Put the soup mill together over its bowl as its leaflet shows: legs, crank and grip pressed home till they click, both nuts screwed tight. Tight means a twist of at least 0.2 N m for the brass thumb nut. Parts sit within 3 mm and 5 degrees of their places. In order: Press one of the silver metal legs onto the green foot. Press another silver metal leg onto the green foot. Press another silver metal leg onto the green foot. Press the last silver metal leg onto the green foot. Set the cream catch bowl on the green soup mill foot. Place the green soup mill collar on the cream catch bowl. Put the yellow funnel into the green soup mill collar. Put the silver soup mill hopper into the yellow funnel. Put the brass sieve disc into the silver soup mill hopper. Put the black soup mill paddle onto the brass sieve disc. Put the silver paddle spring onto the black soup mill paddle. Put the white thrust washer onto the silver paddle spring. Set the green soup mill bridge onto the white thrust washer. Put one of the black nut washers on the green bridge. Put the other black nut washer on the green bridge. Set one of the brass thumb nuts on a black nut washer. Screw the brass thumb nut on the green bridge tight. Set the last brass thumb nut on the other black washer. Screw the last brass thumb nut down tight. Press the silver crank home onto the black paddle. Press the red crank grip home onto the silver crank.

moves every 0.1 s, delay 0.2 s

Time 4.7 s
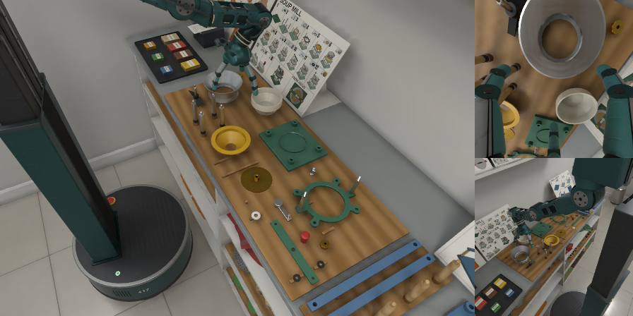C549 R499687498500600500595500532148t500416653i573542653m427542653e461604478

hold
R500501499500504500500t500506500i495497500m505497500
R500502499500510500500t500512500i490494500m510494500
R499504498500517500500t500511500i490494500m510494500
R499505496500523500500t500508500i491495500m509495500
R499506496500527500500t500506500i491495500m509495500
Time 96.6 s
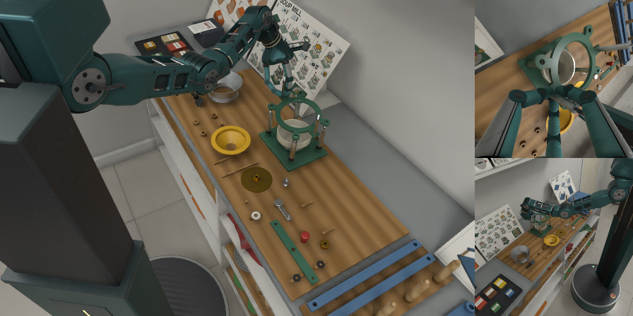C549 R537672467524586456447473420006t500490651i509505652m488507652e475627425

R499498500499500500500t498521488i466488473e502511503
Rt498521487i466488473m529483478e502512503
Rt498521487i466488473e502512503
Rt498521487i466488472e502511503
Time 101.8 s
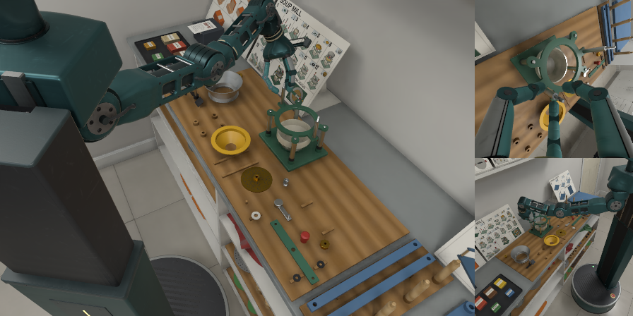C549 R537665467520581445449461424034t500475652i522513653m478513652e479623433

R500488500
hold
hold
hold
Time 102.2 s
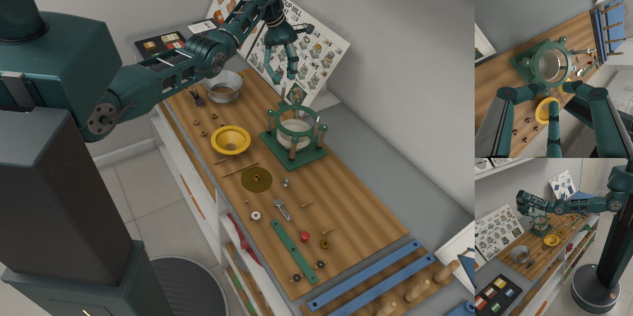C549 R537657467520581445449461424034t500475652i522513653m478513652e479620433

Rt500495501i504502501m496502501
Rt500475504i522513504m478513504
Rt500447500i548528499m452528499
Rt500437489i559534488m440535488
Rt500448481i550529480m450529480
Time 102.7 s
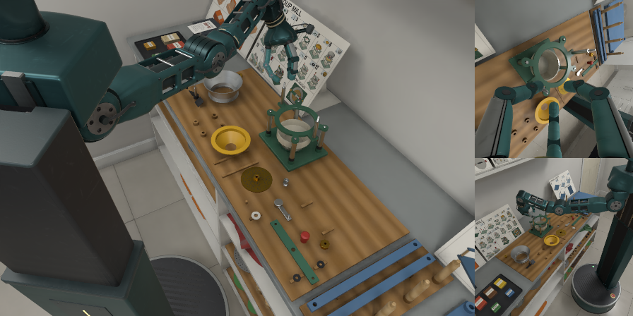C549 R537657467520581445449461424087t500447657i544526657m456526657e479620433

Rt500469483
hold
Rt500491494
Rt500494495i502501499
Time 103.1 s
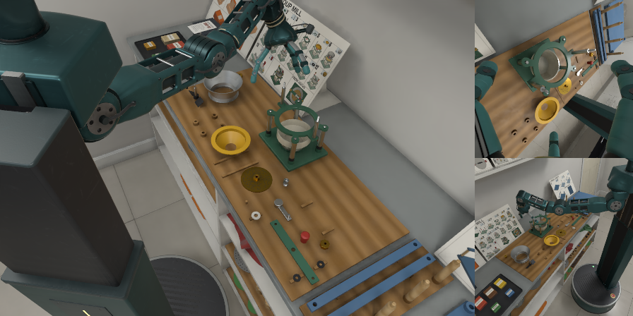C549 R537657467520581445449461424148t500400642i592553639m408553639e479620433

Rt500499498
R499500500t500507505i497498501m502499501
R493505497503499501500t500513510i491495506m507496505
R486512492506498502500t500512510i489494508m511494508
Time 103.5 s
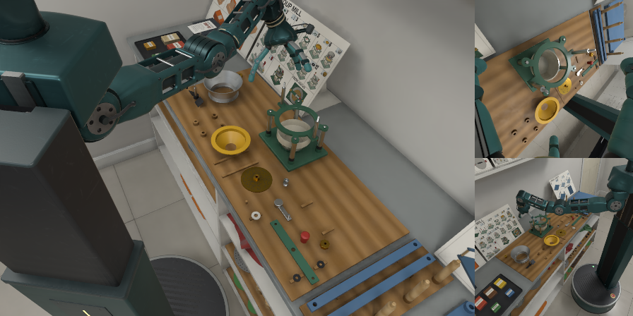C549 R537657467520581445448461424148t500394637i593554638m408553639e479620433

R478520486508497504500t500511508i490494508m510494508
R473524483510496505500t500510506i490494507m509495507
R468527480512496505500t500510506i489494508m510494507
R462532477514495507500t500502500i492496504m508495504
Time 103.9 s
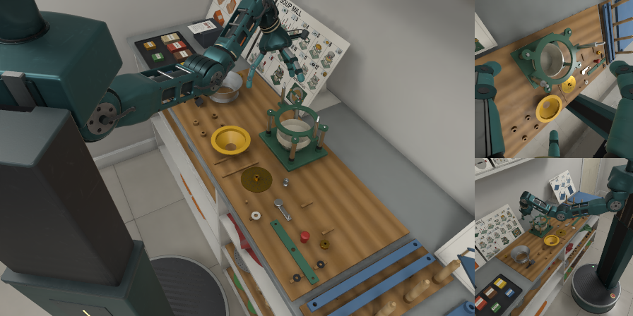C549 R529665463519588456454468417148t500409649i581547647m419547647e476641427

R458537474516495509500t500497498i499499500m503499501
R456540472516494510500t500499500i498499501m502499501
R456539473516494510500t500502501
R460536476515495509500t500505503
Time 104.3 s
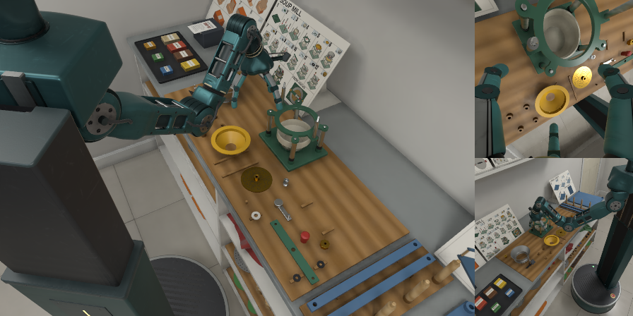C549 R514677455513596476462482409148t500411650i575543651m426543651e467665411

R466530480512496508500t500510504i490494504m513493505
R475522485509497507500t500502501i499500500m500500501
R484515491506498505500
R493508496i504502499m495503498
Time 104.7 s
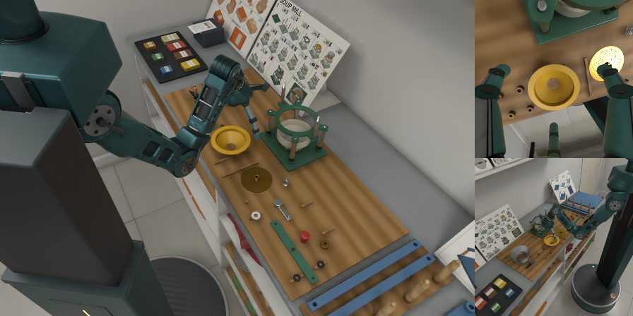C549 R498691446504600496470498405143t500419654i569540654m432539654e457679394

hold
hold
R500507501
R500514501500501501500
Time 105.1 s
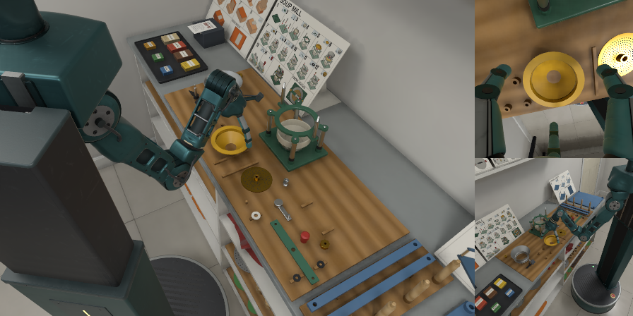C549 R495694444500600500471500404148t500416652i573542653m428542653e455680391

R500518500
R500518500
R500516500
R500512500
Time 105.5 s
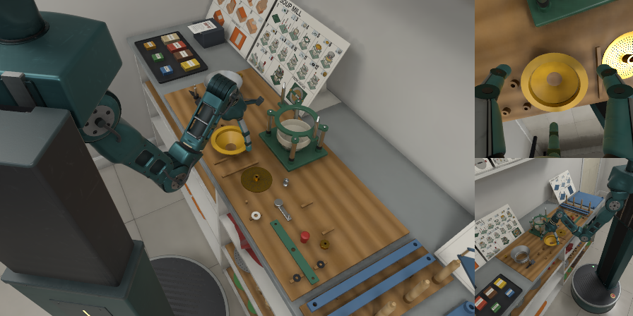C549 R495700445499600500471500404148t500416652i573542653m427542653e453682389

hold
R500502500
hold
hold
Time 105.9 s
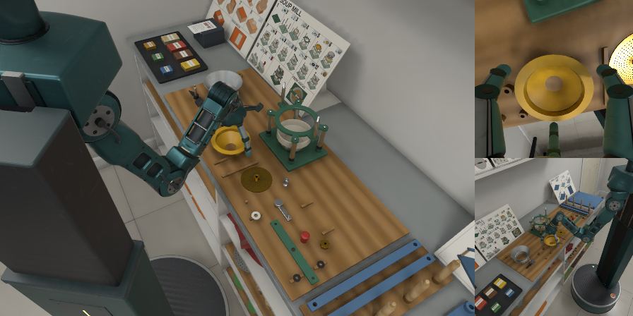C549 R495704445499600500471500404148t500416652i573542653m427542653e452682387

Rt500504500i498499500m502499500
Rt500509500i493496500m507496500
Rt500512500i490494500m510494500
Rt500510500i491495500m509495500
Rt500501500i499500500m501500500
Rt500499502i496498502m504498502
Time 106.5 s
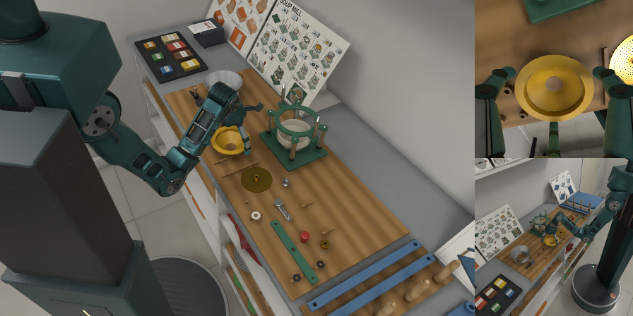C549 R495704445500600500471500404131t500427653i564537653m436537653e452682387

Rt500504502i491495503m509495503
Rt500506501i489494502m511494502
Rt500508500i489493501m511493501
hold
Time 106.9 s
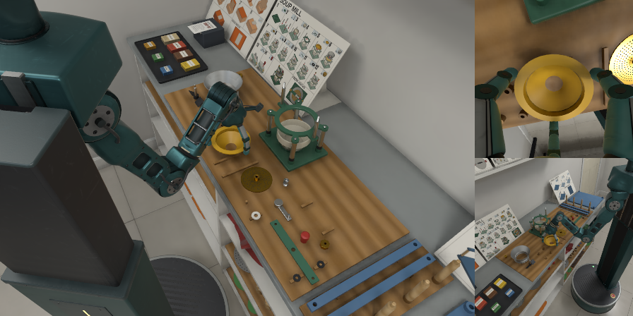C549 R495704445500600500471500404127t500427654i562536654m438536654e452682387

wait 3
R500490500
R501479500
R509468501
R519462501499499500500
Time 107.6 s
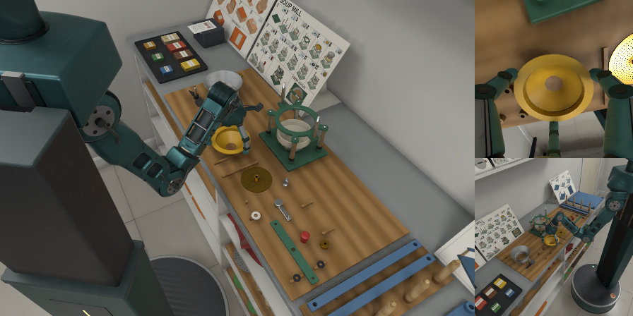C549 R495701445500600500471500404127t500428653i562536653m438536653e453682389

R529455502499497500500
R536452503500496500500
R541451503500496501500
R544452502500496501500
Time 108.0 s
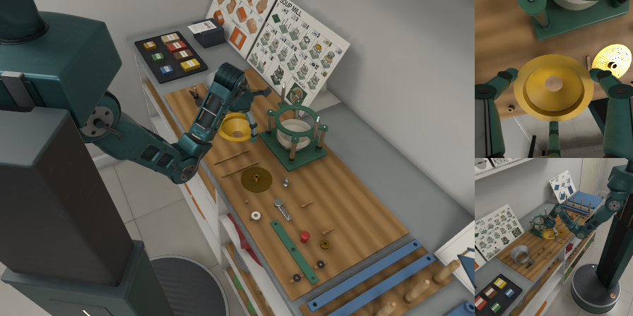C549 R506682445500600500474500403127t500428653i562536653m438536653e468672398

R545453503500496500500
R545457503500496500500
R544466503500496500500
R542480503500496500500
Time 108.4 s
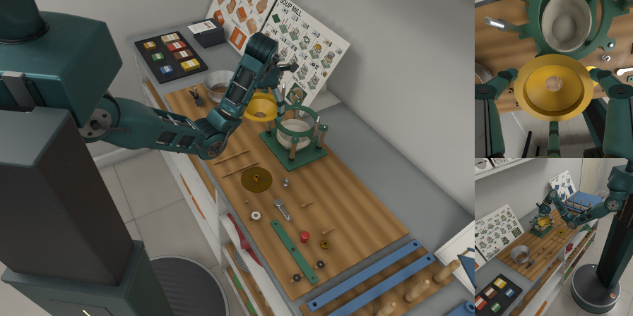C549 R522665446499600500479500402127t500428653i562536653m438536653e486654404

R540499503500496499500
R537516503501497499500
R528529502501498499500
R518534501
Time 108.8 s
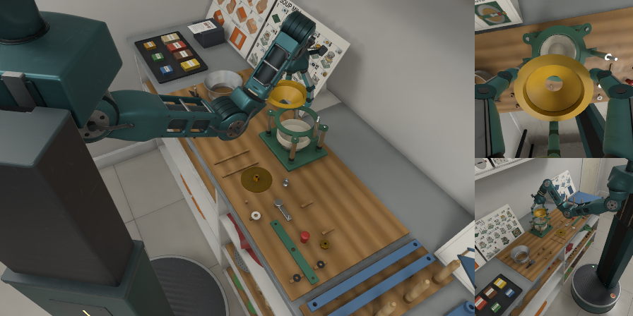C549 R542660447498600499485499401127t500428653i562536653m438536653e496643404

R509531501500499499500
R503523500
R500512500
R499505500
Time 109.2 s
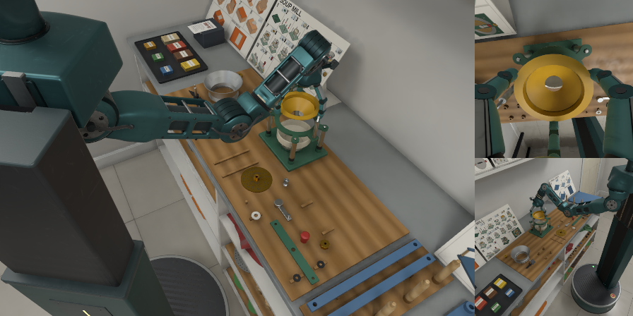C549 R547672448499600499487499401127t500428653i562536653m438536653e495645402

hold
hold
R500508500
R500516499501500499500
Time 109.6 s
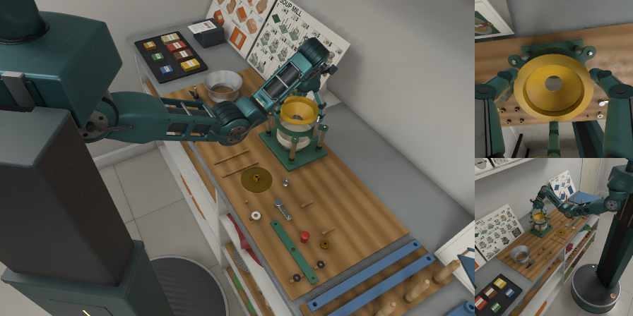C549 R547674448499600500487499401127t500428653i562536653m438536653e494646401

R500518499
R500514499
R500507500
hold
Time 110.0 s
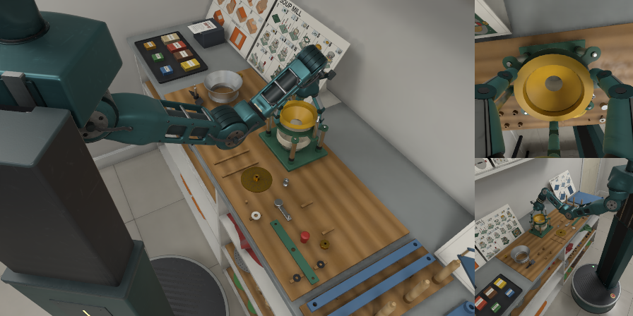C549 R547680448500600500487500401127t500428653i562536653m438536653e493650400

R500500500
hold
Rt500506501i493496501m508495501
Rt500502501i498499501m503498501
Rt500499500i501500500m499500500
Rt500499500m499501500
Rt500498500i501501500m499501500
Rt500498500i502501500m498501500
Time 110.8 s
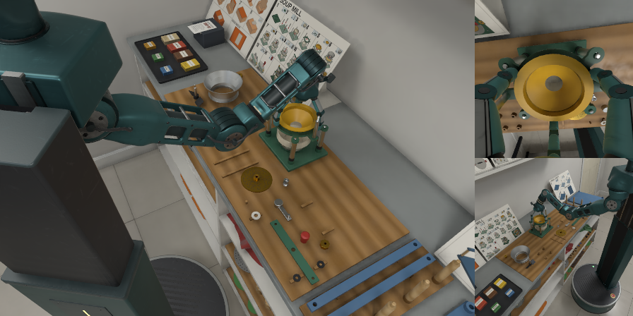C549 R547681447500600500487500401130t500427653i563537653m437537653e493650400

Rt500494500i505503500m495503500
Rt500492500i507504500m493504500
hold
Rt500494499
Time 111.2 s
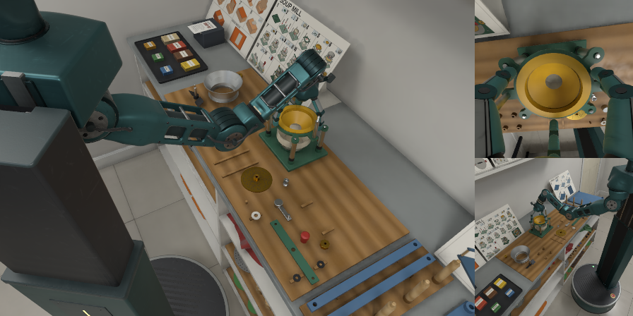C549 R547681447500600500487500401139t500422653i567539653m432539653e493650400

Rt500494498
Rt500493497i501500499m499500499
R500501502t500493497
Rt500492497
Rt500492497
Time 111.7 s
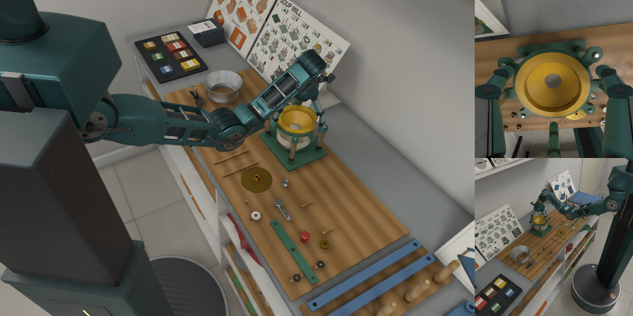C549 R547681447500600500487500401148t500420653i572542652m428542652e493650400

Rt500492497
Rt500491497
R500499503
R500491503t500490496
R498482505
R491477511500499500500t500495498
R483476519500498500500t500504502
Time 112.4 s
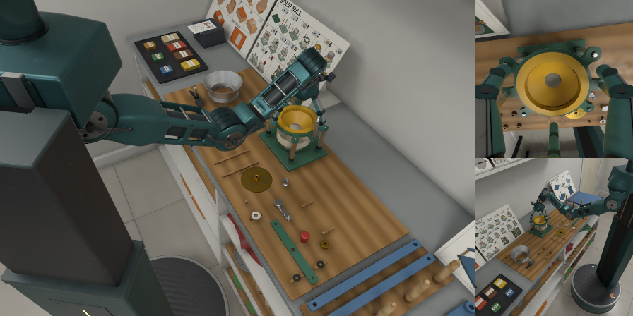C549 R547676448500600500487500401148t500410650i572542652m428542652e493649401

R472475529500497500500t500506503
R464474537500496500500t500505502
R460473543500495500500
R459474545500495500500
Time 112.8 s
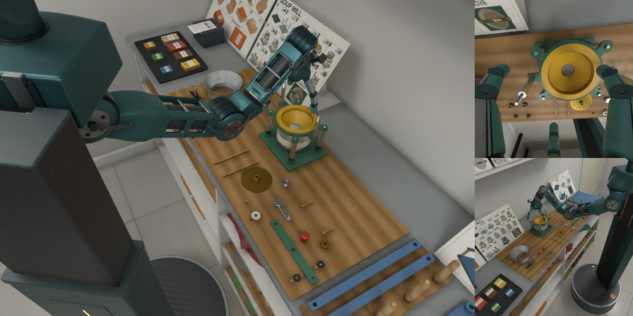C549 R537667459500600501491501400148t500416652i572542652m428542652e490646409

R459480544500496500500
R460491542500496500500
R461508541500496500500
R461524541500496500500
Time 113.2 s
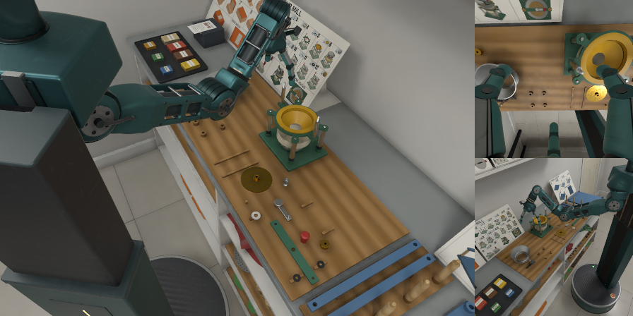C549 R520659478500600500498500400148t500417652i572542652m428542652e483640421

R462534541500495500500
R462537541501495500500
R462538540501496500500
R463537539501496500500
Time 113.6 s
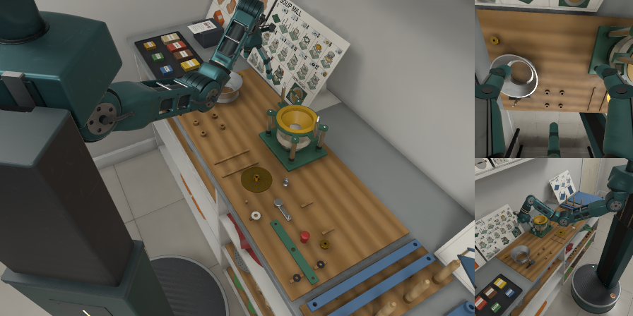C549 R501673498500600500505500400148t500417652i572542652m428542652e472643428

R467533536501496500500
R472528531501497500500
R480521523501498500500
R487514515
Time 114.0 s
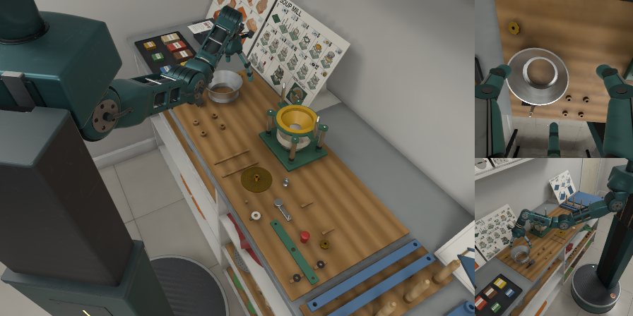C549 R489685511500600499509499400148t500417652i572542652m428542652e463640435

R494506507
hold
R500500500
hold
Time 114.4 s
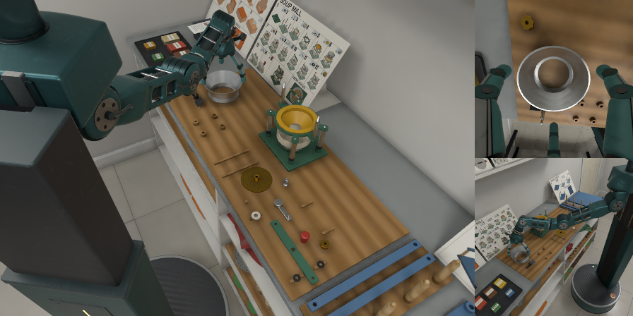C549 R486689515500600500510500401148t500417652i572542652m428542652e462637437

Rt500498500i502501500m498501500
R500501500t500492496i507504496m493504496
R500503500t500491495i508505495m492505495
R500508500500499500500
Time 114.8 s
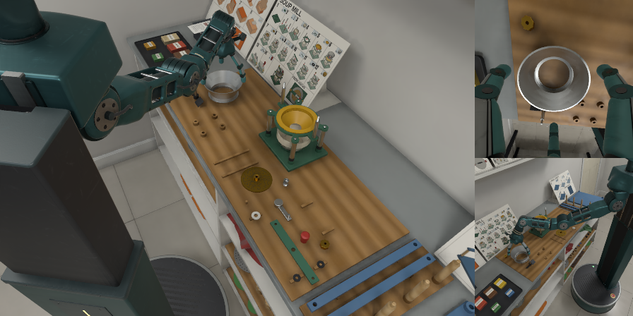C549 R486689515500600500510500401148t500414651i575543651m425543651e462638437

R500512501
R501516501501499499500
R501518500
R500516499
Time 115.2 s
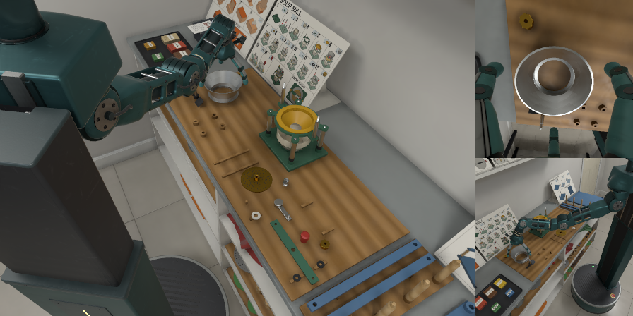C549 R486694515500600501512501401148t500407647i581547647m419547647e462638437

R500512500
hold
R500502500
hold
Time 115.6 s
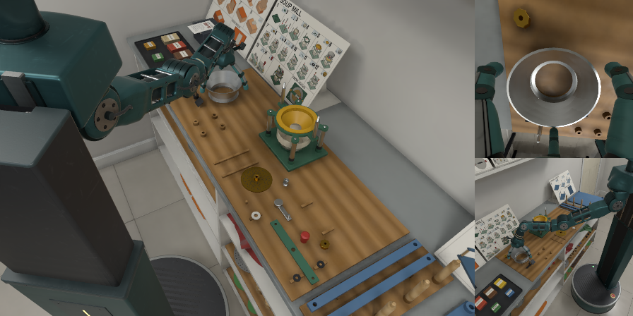C549 R486699515501600501512501401148t500407647i581547647m419547647e461638436

hold
Rt500503502i497498502m503498502
Rt500509505i493496505m508496505
Rt500512505i490494505m511494505
Rt500510503i490494503m510494503
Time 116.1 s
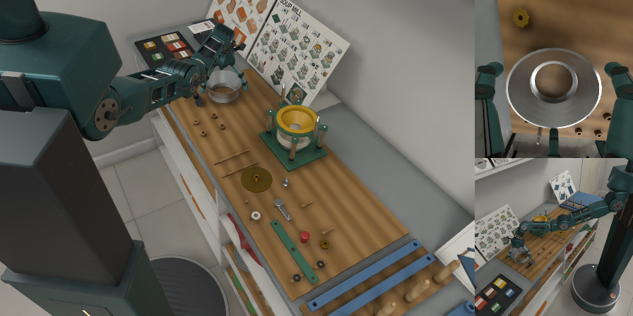C549 R486699515501600501512501401148t500409648i579546648m420546648e461639436

Rt500506501i497498501m507496501
Rt500497499i496498501m501499501
Rt500497499i491495503m509495503
Rt500505502i481489505m519489505
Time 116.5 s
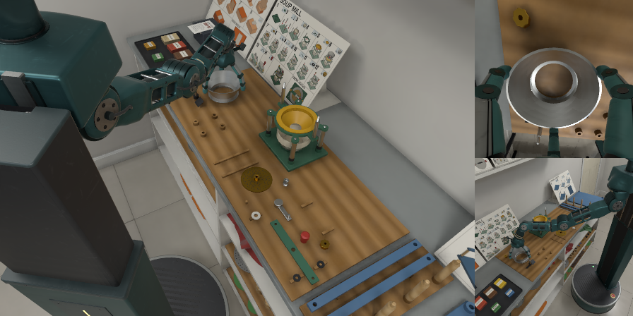C549 R486700515501600501512501401147t500418652i571541652m429541652e461639436

Rt500513504i474485505m527484505
hold
Rt500512503i476486504m524486504
hold
Ri477486504
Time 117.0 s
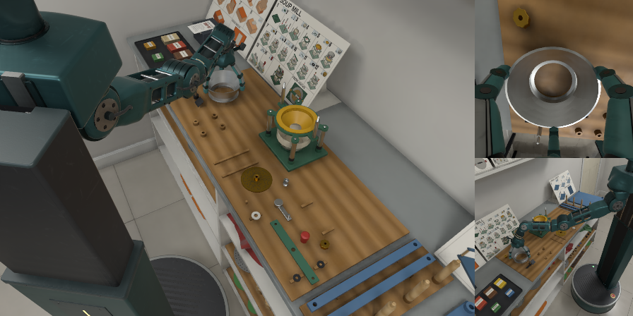C549 R486699515501600501512501401143t500418652i568539653m432539653e461639436

Rt500511503i478487504m522487504
R499495500t500510503i479487504m521488504e501492502
R499488500i480488504e501484502
R500479501t500509503m520488504e501477501
R500473500i481488504e501476501
R500468499500500500500e501476500
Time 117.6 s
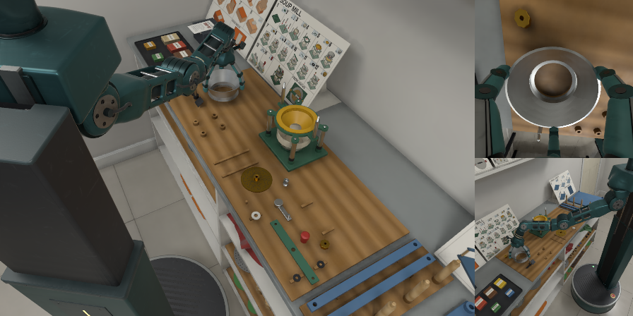C549 R486696515500600501512501401143t500417652i568539653m432539653e461633436

R500470499e500476500
R500475499t500510502i480487504m521488504e501476500
R500477500e500476501
R500479500e500476501
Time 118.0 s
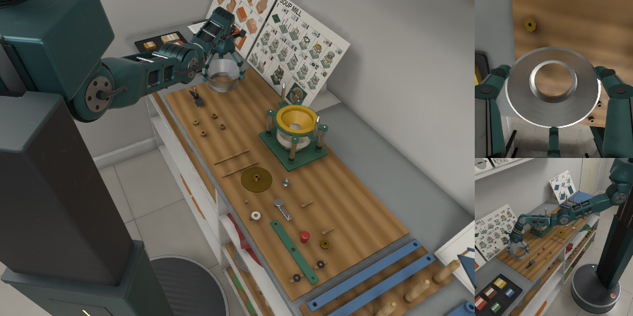C549 R486684515500600501512501401143t500417652i568539653m432539653e461623436

R500485500e500479501
R500493500i481488504m520488504
Rt500509503i482488504m519488504
R500499500t500508503i482488504m518489504
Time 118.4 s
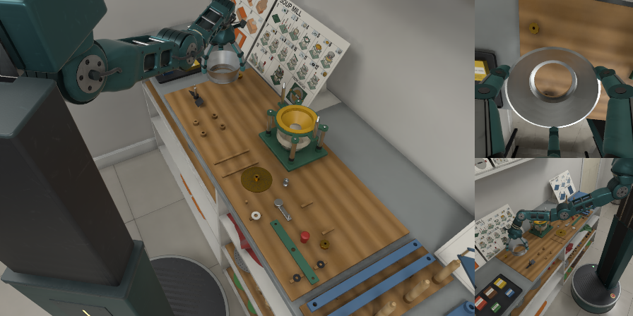C549 R486677515500600501512501401143t500417652i568539653m432539653e462615437

Rt500508502i483489504m518489504
Ri483488504m518489504
R501497498t500509502i481488504m519488504
R506493493i481487504m519488504
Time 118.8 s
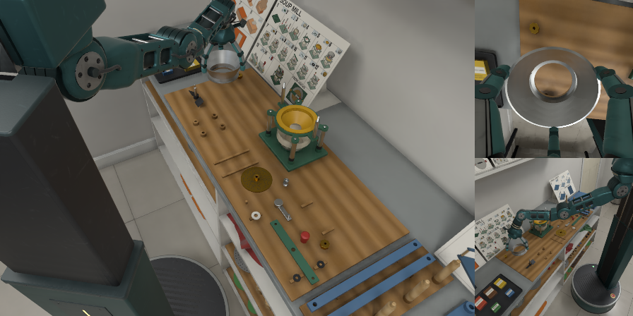C549 R486677515500600501512501401143t500417652i568539653m432539653e461616436

R513488486500501500500i482488504m519488504
R521482478i483488504m518489504
R527476470500502500500t500508503i483488504m518489504
R533471464500502501500i483488504m517489504
